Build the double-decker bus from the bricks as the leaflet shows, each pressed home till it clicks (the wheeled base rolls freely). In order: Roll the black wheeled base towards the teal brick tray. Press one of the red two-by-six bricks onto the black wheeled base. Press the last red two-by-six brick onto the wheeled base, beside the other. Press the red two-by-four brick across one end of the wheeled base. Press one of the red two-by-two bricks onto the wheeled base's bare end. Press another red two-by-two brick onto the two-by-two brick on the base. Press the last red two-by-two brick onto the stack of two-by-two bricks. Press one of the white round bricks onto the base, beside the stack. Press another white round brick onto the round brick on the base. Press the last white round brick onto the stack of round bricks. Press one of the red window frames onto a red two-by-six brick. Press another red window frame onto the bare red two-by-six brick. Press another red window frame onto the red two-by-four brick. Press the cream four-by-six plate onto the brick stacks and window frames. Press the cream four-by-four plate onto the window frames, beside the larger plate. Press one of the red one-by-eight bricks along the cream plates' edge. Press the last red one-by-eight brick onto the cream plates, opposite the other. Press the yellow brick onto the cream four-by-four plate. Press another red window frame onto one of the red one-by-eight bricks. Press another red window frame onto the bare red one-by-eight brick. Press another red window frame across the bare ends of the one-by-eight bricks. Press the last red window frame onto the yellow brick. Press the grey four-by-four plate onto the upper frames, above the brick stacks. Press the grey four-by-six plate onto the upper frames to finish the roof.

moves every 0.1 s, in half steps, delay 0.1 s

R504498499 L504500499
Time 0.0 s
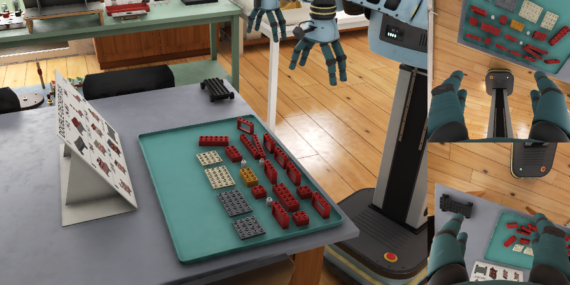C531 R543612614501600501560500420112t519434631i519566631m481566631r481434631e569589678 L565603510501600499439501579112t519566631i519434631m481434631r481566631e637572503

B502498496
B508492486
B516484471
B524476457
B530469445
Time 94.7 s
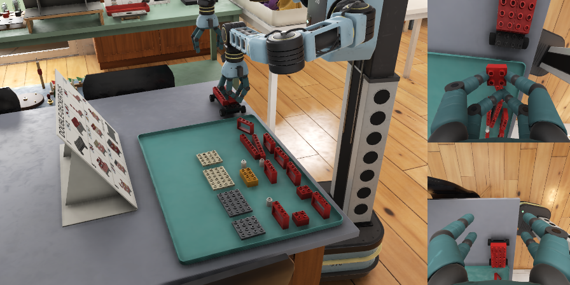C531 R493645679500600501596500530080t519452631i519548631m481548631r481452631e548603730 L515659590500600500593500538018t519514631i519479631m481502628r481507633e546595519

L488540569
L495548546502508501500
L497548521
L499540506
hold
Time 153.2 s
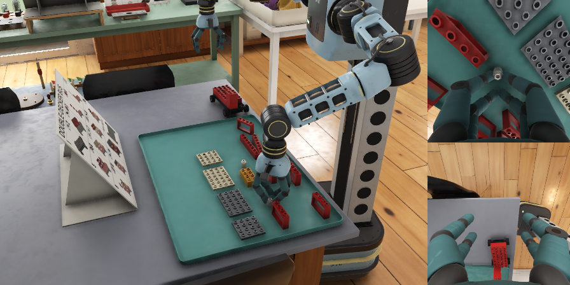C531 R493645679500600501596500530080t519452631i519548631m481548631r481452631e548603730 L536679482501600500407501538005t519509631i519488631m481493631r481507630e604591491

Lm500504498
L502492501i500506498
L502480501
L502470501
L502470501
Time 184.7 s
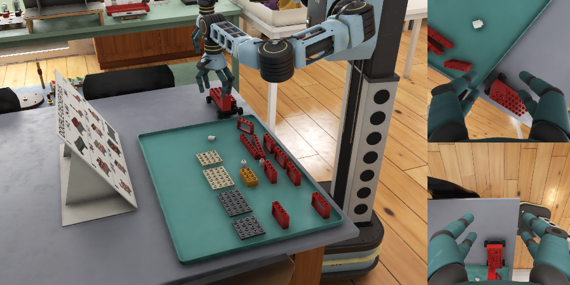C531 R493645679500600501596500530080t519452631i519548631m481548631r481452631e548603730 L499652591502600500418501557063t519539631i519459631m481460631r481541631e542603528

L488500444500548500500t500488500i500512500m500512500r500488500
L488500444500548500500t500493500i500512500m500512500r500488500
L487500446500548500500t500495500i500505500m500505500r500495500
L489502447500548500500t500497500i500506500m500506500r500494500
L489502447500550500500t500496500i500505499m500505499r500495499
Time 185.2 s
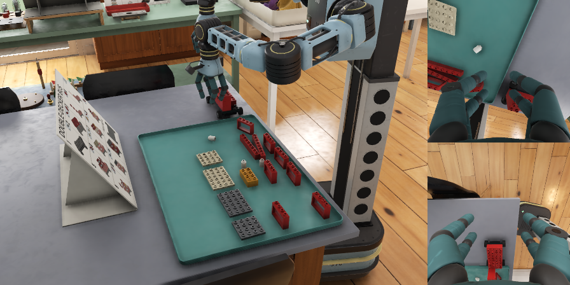C531 R493645679500600501596500530080t519452631i519548631m481548631r481452631e548603730 L496653579501600500441501581034t519525631i519474631m481474631r481526631e546602521

L490502445499550502500t500490497i500516495m500516495r500484495
L488504444499550502500t500496499i500507498m500507498r500493498
L487506446499548502500t500502501i500498501m500498501r500502501
L487514450500548500500
L489524456500548500500t500504501m500494502
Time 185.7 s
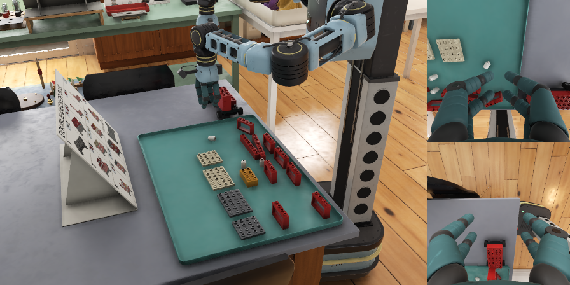C531 R493645679500600501596500530080t519452631i519548631m481548631r481452631e548603730 L494653568501600499472501596018t519518630i519484629m481484629r481516629e549601516

L492536468500548500500
L496546480500548500500i500499500r500501500
L499552493500550500500
L501556498500550500500
L503556499499548502500
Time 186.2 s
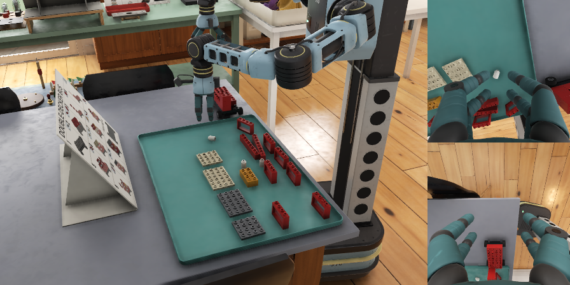C531 R493645679500600501596500530080t519452631i519548631m481548631r481452631e548603730 L492661562501600499506501600028t519522631i519478631m481478631r481522631e551603515

L503554497499542502500
L503548497501530503500
L503542499
L502532501
L502522501
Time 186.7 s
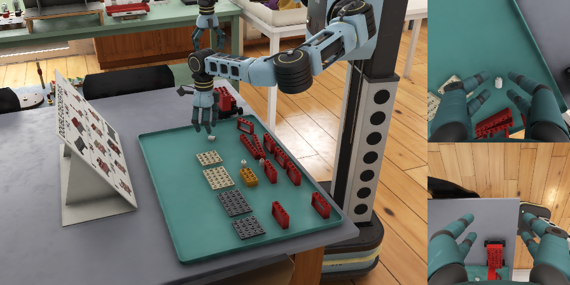C531 R493645679500600501596500530080t519452631i519548631m481548631r481452631e548603730 L492671562500600499532501595028t519522631i519478631m481478631r481522631e551606516

L502512501500500500500
hold
hold
hold
L503500499
L503502499
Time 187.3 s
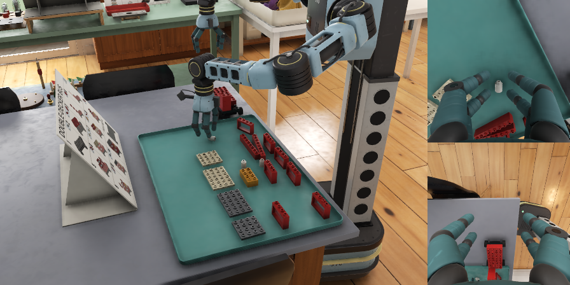C531 R493645679500600501596500530080t519452631i519548631m481548631r481452631e548603730 L491674562500600499533501595028t519522631i519478631m481478631r481522631e551607516

L503506499
L502510501
L502512501
L502514501
L503514499
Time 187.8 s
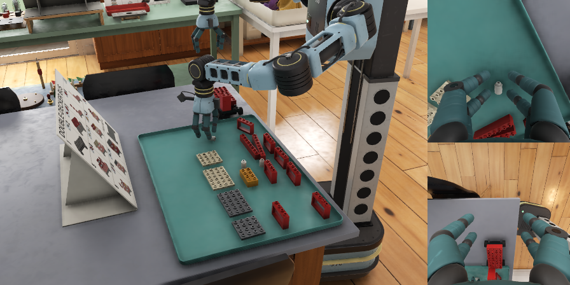C531 R493645679500600501596500530080t519452631i519548631m481548631r481452631e548603730 L492676562500600499533501595028t519522631i519478631m481478631r481522631e551608517

L503514499499498502500
L501512498
L501512498
hold
L503506499
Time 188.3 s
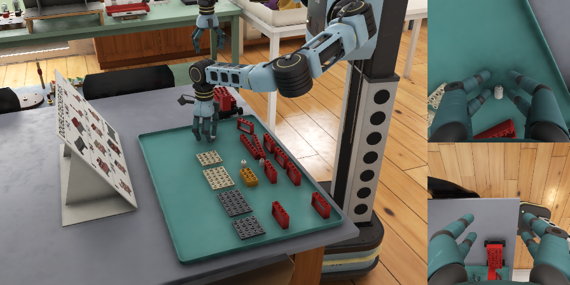C531 R493645679500600501596500530080t519452631i519548631m481548631r481452631e548603730 L491679562500600498532501595028t519522631i519478631m481478631r481522631e551609517

L503504499
hold
L503502499
hold
hold
L502502501
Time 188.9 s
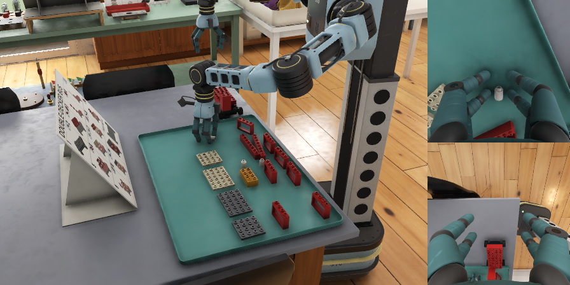C531 R493645679500600501596500530080t519452631i519548631m481548631r481452631e548603730 L492680562500600499532501595028t519522631i519478631m481478631r481522631e551610517

hold
hold
L501504498
L501506498
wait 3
Lt500496500i500505500m500505500r500496500
hold
L503508499t500496500m500505500r500496500
Lt500496500i500505500m500505500r500496500
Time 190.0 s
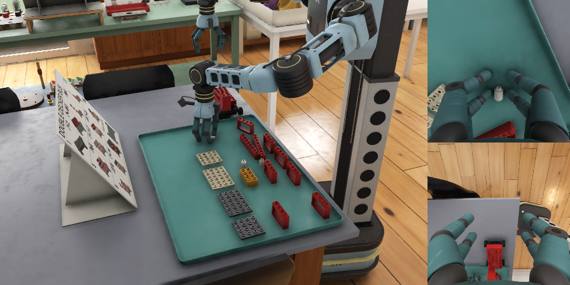C531 R493645679500600501596500530080t519452631i519548631m481548631r481452631e548603730 L492680562500600498532502595023t519520631i519481631m481480631r481520631e551610517

Lt500496500i500505500m500505500r500496500
Lt500496500m500505500r500496500
Lt500496500i500505500m500505500r500496500
Lt500496500i500504500m500505500r500496500
Lt500496500i500504500m500504500r500496500
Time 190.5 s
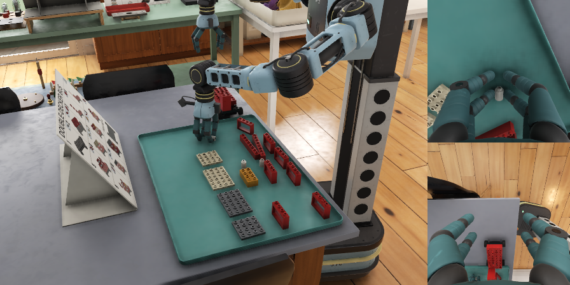C531 R493645679500600501596500530080t519452631i519548631m481548631r481452631e548603730 L492680562500600498532502595012t519514631i519486631m481487631r481515631e551610517

Lt500496500i500504500m500504500r500496500
Lt500496500i500504500m500504500r500496500
Lt500496500i500504500m500499500r500501500
Lt500496500i500504500m500499500
L501500498t500496500i500504500
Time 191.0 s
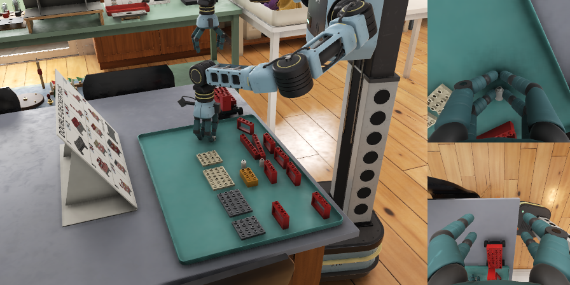C531 R493645679500600501596500530080t519452631i519548631m481548631r481452631e548603730 L492680562500600498532502595001t519509631i519492631m481490631r481512631e551610517

L502488496t500500499i500502499m500503499r500497499
L499476497505500509500t500498499i500504498m500507498r500493498
L496466500509500519500i500504498
L494468504513500530500
L494476504513500534500
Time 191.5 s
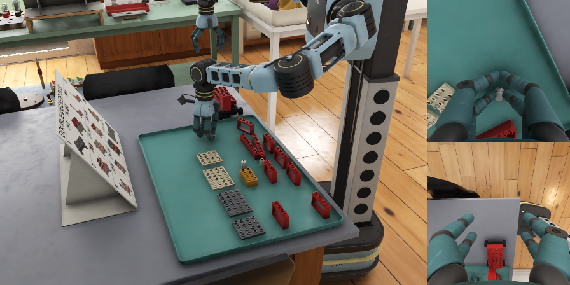C531 R492645679500600501596500530080t519452631i519548631m481548631r481452631e548603730 L491678562496600500532501595000t519506630i519495630m481490631r481512631e553609515

L491486505514500537500
L491490505513500539500
L491492505515500540500
L493494506515500540500
L493494506515500540500
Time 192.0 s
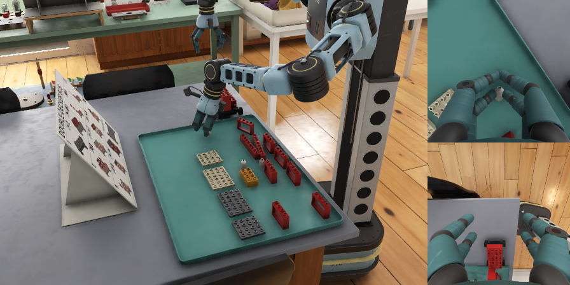C531 R493645679500600501596500530080t519452631i519548631m481548631r481452631e548603730 L488674563471595509532501595000t519506630i519495630m481490631r481512631e560608508

L493496506513500539500
L494496504513500539500
L494498504513500539500
L494498504513500539500
L493500506515500540500
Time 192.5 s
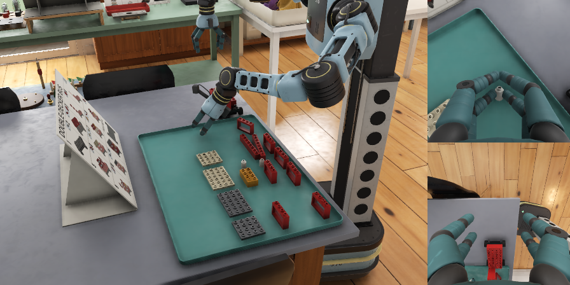C531 R493645679500600501596500530080t519452631i519548631m481548631r481452631e548603730 L486674564447583517531500595000t519506630i519495630m481490631r481512631e569610503

L493500506515500540500
L493502506513500539500
L495500520513504534500e544562509
L496500514511504529500e571604528
L497500507511502525500e590628547
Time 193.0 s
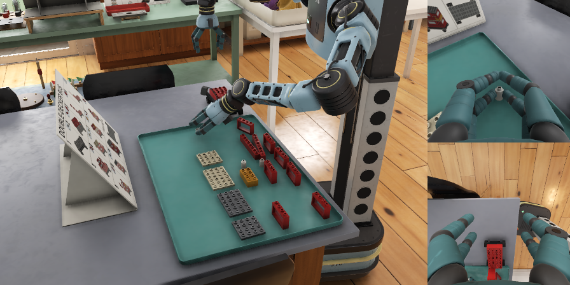C531 R493645679500600501596500530080t519452631i519548631m481548631r481452631e548603730 L483673566427564525532500595000t519506630i519495630m481490631r481512631e576616501

L498504490507496523500e599628562
L498508484507494527500e600622580
L498512486508494530500e593608590
L498514490508496530500e575584582
L499514493506496525500
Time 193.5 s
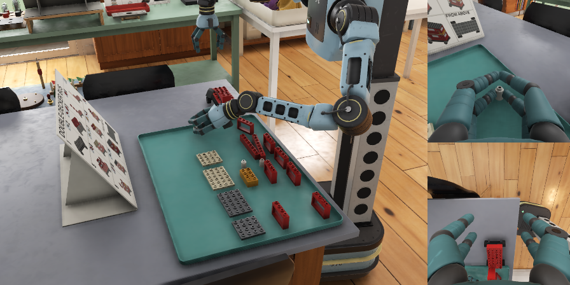C531 R493645679500600501596500529080t519452631i519548631m481548631r481452631e548603730 L482673567418548529533499594000t519506630i519495630m481490631r481512631e593639513

L499512497505498518500e530534544
L501508498
hold
hold
L502500501500498500500
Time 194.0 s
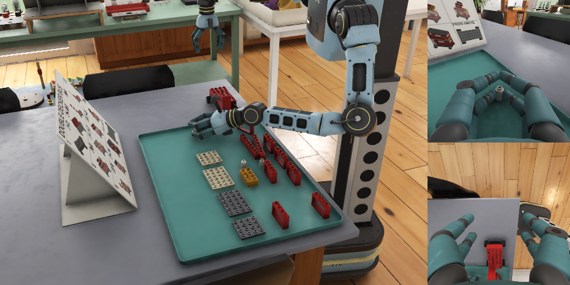C531 R493645679500600501596500530080t519452631i519548631m481548631r481452631e548603730 L481675566412538530532499595000t519506630i519495630m481490631r481512631e600646521

hold
hold
hold
L501500498
L501502498i500502499e500504504
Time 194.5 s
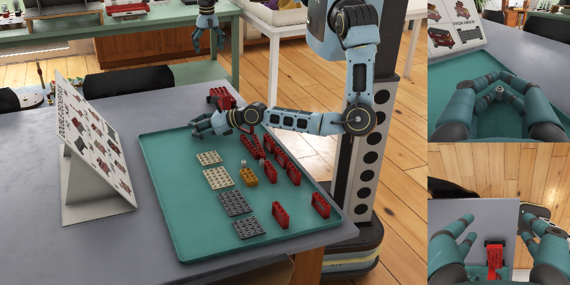C531 R493645679500600501596500530080t519452631i519548631m481548631r481452631e548603730 L481676567412538529531499595000t519506630i519495630m481490631r481512631e601647522

Lt500503500i500497500m500500499r500499499
Lt500512501i500487501m500491500r500507500
Lt500518501i500481501m500486500r500512500
Li500483501m500486501r500512501
Lt500509500m500491500
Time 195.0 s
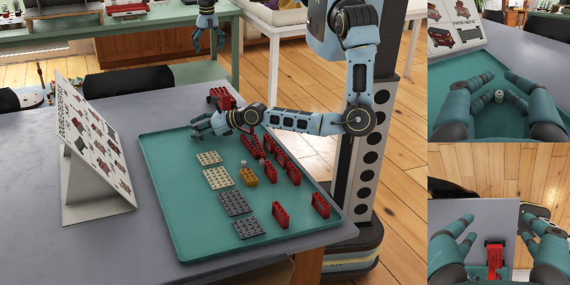C531 R493645679500600501596500530080t519452631i519548631m481548631r481452631e548603730 L481676566412538529531499595020t519519631i519483631m481482631r481519631e601647523

hold
hold
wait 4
L503496499e500502504
L501494498
L501490498496502494500e496504505
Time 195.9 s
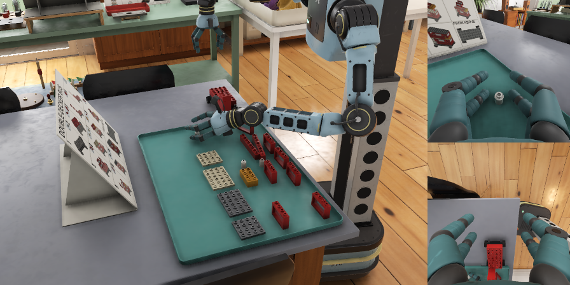C531 R493645679500600501596500530080t519452631i519548631m481548631r481452631e548603730 L481676566412538529531499595034t519525631i519475631m481475631r481525631e601647523

L500484500493502486500
L500480500489502475500
L500478500486504467500
L500478500484504462500
L500478500485504460500e435472475
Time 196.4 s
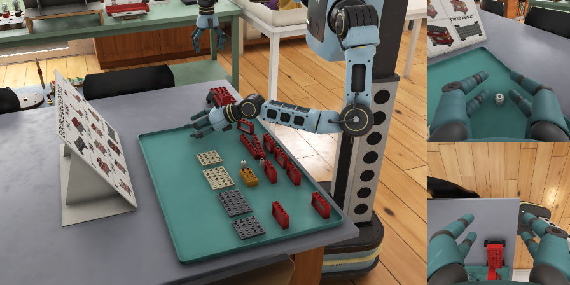C531 R493645679500600501596500529080t519452631i519548631m481548631r481452631e548603730 L481674566417548528532500595034t519525631i519475631m481475631r481525631e598647522

L503480499483504459500
L505480498483504459500
L508482497483504459500
L510484498483504459500
L512488497485506460500
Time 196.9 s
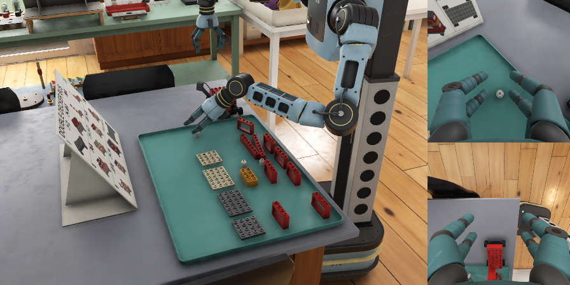C531 R493645679500600501596500530080t519452631i519548631m481548631r481452631e548603730 L482670566434572523535502594034t519525631i519475631m481475631r481525631e585642519

L514492498485506460500
L513496495482504461500
L513498495482504461500
L512500497482504461500
L512504497483504459500t500496500i500504500m500504500r500496500
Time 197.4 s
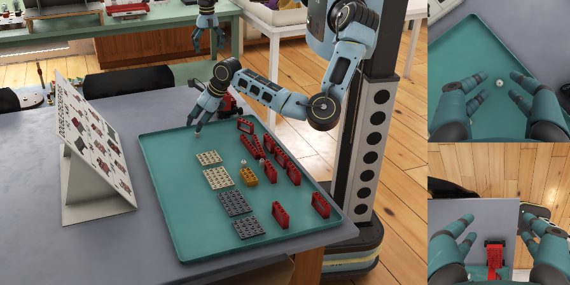C531 R493645679500600501596500530080t519452631i519548631m481548631r481452631e548603730 L485669565457589515538503592034t519525631i519475631m481475631r481525631e573638520

L511506496483504459500t500496499i500506499m500505499r500494499
L510508498483504459500t500497500i500503500m500503500r500496500
L507510499483504459500t500497499i500505499m500504499r500495499
L504510500484504462500t500501500i500501500m500499500r500499500e440468530
L503510499485504469500t500500501i500499500m500500501r500501500
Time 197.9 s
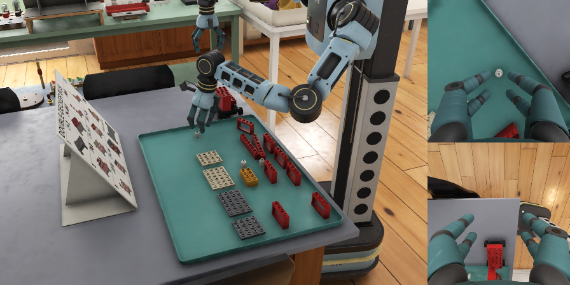C531 R493645679500600501596500530080t519452631i519548631m481548631r481452631e548603730 L487671564484599505542502591025t519521631i519479631m481479631r481520631e561634526

L503508499490502478500
L503506499495502487500t500499500
L503504499
hold
hold
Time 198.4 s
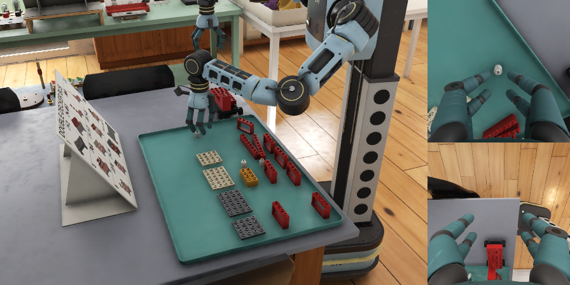C531 R493645679500600501596500530080t519452631i519548631m481548631r481452631e548603730 L488673564500600499544501590026t519521631i519479631m481479631r481521631e555630530

hold
L501508498
L501518498499498502500
L501526498
L501526498
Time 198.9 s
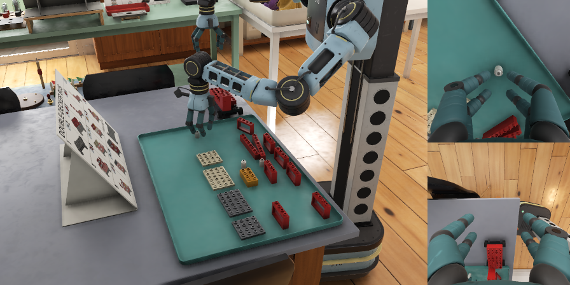C531 R493645679500600501596500529080t519452631i519548631m481548631r481452631e548603730 L488675564500600499543501590025t519521631i519479631m481479631r481521631e555630530

L503524499
L503518499
hold
hold
hold
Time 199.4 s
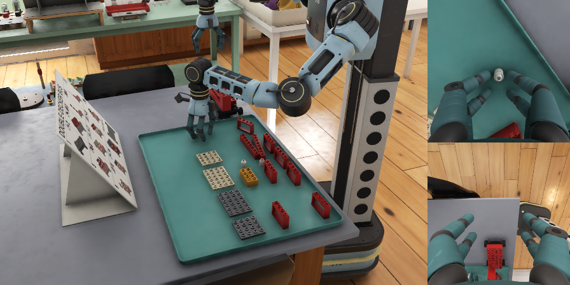C531 R493645679500600501596500530080t519452631i519548631m481548631r481452631e548603730 L488679564500600499543501590025t519521631i519479631m481479631r481521631e555631530

L503500499
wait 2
Lt500496500i500504500m500506499r500495500
hold
Lt500496500i500504500m500506500
Lt500496500i500504500m500505500r500495500
Lt500496500i500504500m500504500r500495500
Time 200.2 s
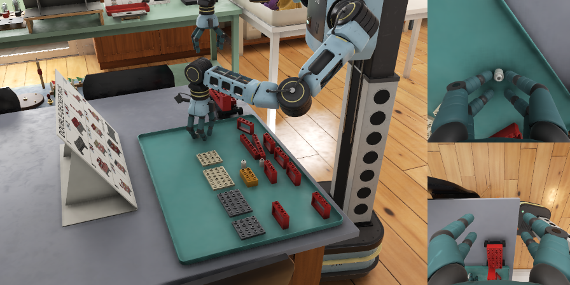C531 R493645679500600501596500530080t519452631i519548631m481548631r481452631e548603730 L488679564499600499543501590018t519517631i519482631m481484631r481517631e556631530

Lt500496500i500504500m500505500r500495500
Lt500495500i500505500m500505500r500495500
Lt500501500i500505500m500505500r500495500
Li500500501m500505500r500495500
Li500499500m500505500r500495500
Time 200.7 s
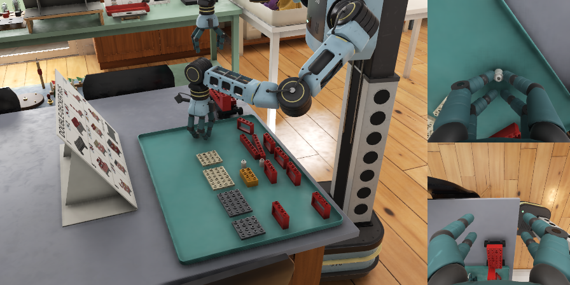C531 R493645679500600501596500530080t519452631i519548631m481548631r481452631e548603730 L488679564499600499543501590008t519513631i519488631m481491631r481510631e556631530

Lm500504500r500495500
Lt500496499i500506498m500504498r500496498
Lt500495500i500506500m500503500r500497500
Lt500498500i500503500
Lt500498499i500504498m500506498r500494498
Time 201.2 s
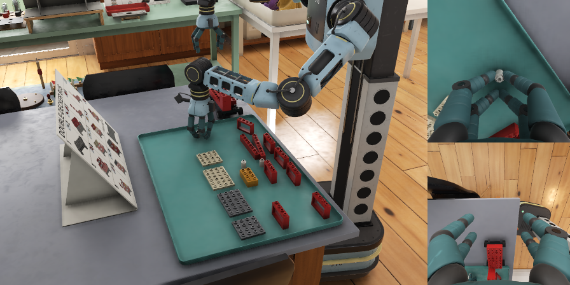C531 R493645679500600501596500530080t519452631i519548631m481548631r481452631e548603730 L488679564499600499543501590006t519512631i519489631m481494631r481506631e556631530

Lt500497499i500505498m500508497r500492497
Lm500507497r500493497
Lt500501500i500500499m500501498r500498498
Lt500506501i500492501m500493499r500507499
Lt500509501i500488502m500486500r500513500
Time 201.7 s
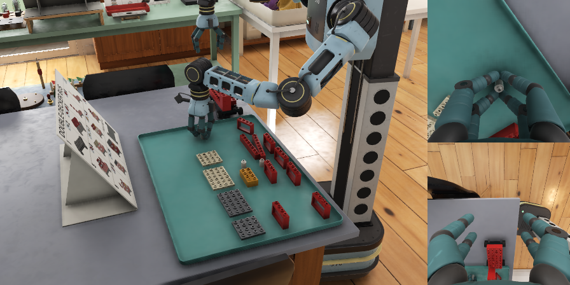C531 R493645679500600501596500530080t519452631i519548631m481548631r481452631e548603730 L488679564499600499543501590001t519510630i519493629m481495631r481505631e556631530

Lr500513500
Li500493501
Lt500502500
Lr500502500
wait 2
L505494498
L508492497
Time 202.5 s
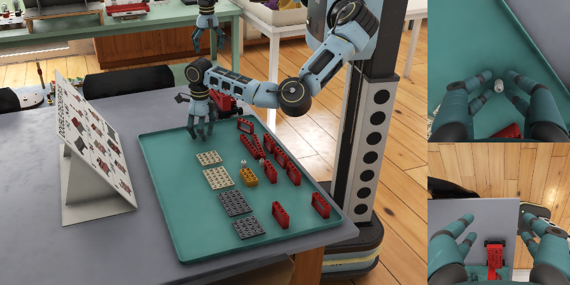C531 R493645679500600501596500530080t519452631i519548631m481548631r481452631e548603730 L488679564499600499543501590022t519519631i519481631m481481631r481519631e556631530

L508492497
hold
hold
hold
L504498500
hold
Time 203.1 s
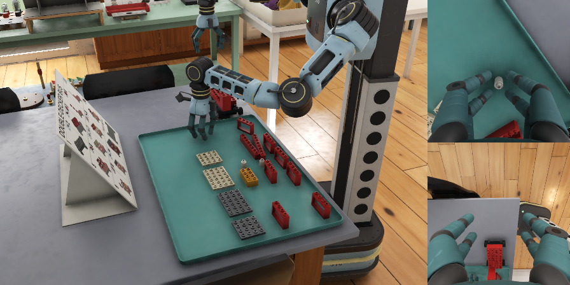C531 R493645679500600501596500530080t519452631i519548631m481548631r481452631e548603730 L489678564499600499543501590022t519519631i519481631m481481631r481519631e556631529

L507500499
L504500500
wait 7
L501500498
hold
L500500500
L500498500
hold
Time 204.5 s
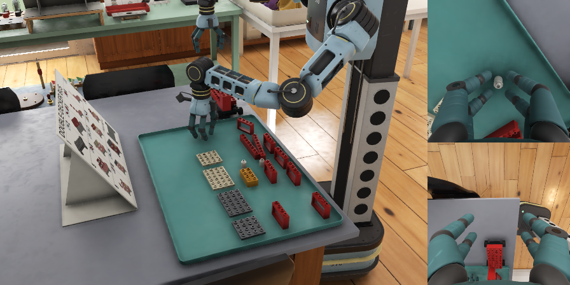C531 R493645679500600501596500530080t519452631i519548631m481548631r481452631e548603730 L489678564499600499543501590022t519519631i519481631m481481631r481519631e556632529

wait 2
Lt500495500i500506500m500506500r500496500
L503500499
Lt500495500i500506500m500506500r500496500
Lt500495500i500506500m500506500r500496500
Lt500495500i500506500m500506500r500496500
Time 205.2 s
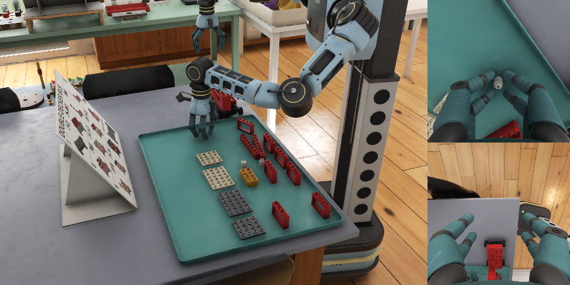C531 R493645679500600501596500530080t519452631i519548631m481548631r481452631e548603730 L489678564499600499543501590011t519514631i519486631m481487631r481515631e556631529

Lt500495500i500506500m500506500r500496500
Lt500495500i500506500m500506500r500496500
Lt500495500i500505500r500496501
Lt500495500r500496501
L501500498r500495500
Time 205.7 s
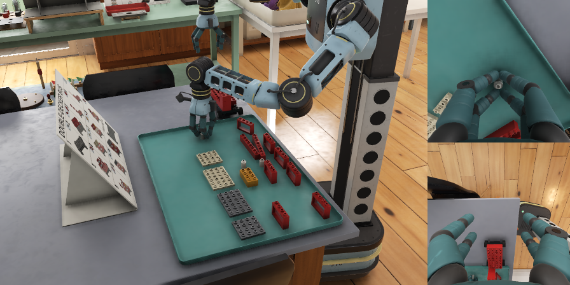C531 R493645679500600501596500530080t519452631i519548631m481548631r481452631e548603730 L489678564499600499543501590000t519507632i519493632m481494632r481510631e556632529

Lt500497499i500505498m500504499r500497499
L500502500t500495498i500508497m500507497r500494497
L502502501
L503502499t500495498i500508497
Lr500494498
hold
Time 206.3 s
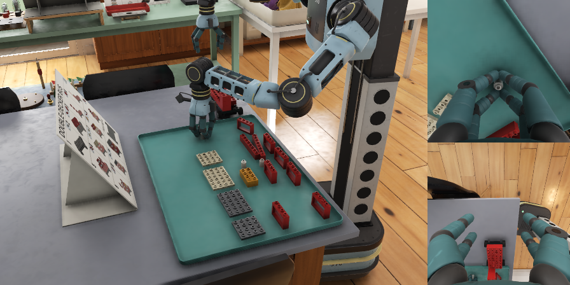C531 R493645679500600501596500530080t519452631i519548631m481548631r481452631e548603730 L489679564499600499543501590000t519506632i519494632m481495632r481508631e556632529

hold
L503500499
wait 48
L501496498
L500480500t500496498i500506497m500504498r500495498
L501462498t500500499i500502498m500500499r500498499
L508450497500502500500t500504499i500497498m500496499r500502499
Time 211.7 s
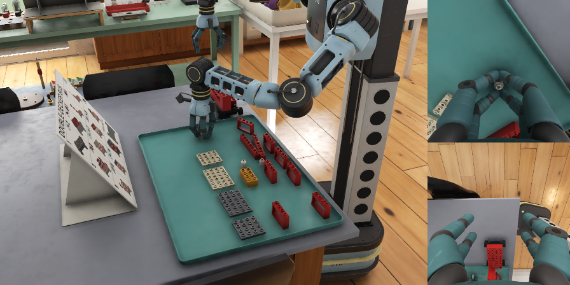C531 R493645679500600501596500530080t519452631i519548631m481548631r481452631e548603730 L489678563499600499543501590000t519506632i519494632m481495632r481508631e556631529

L517448492i500496499m500495499e497476477
L522458490t500503500m500496500r500502500
L523470488501500498500
L518482490
hold
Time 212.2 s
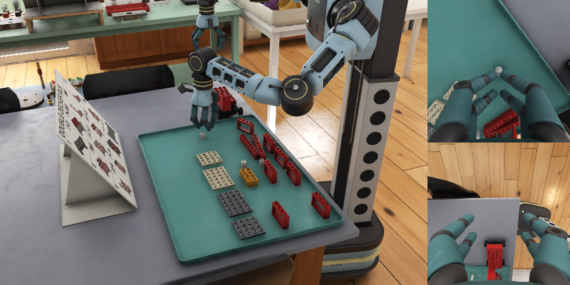C531 R493645679500600501596500530080t519452631i519548631m481548631r481452631e548603730 L491669562499600499544502590004t519510631i519490631m481490631r481510631e556628525

L505496498
hold
hold
L503508499
L505518498
L505526498
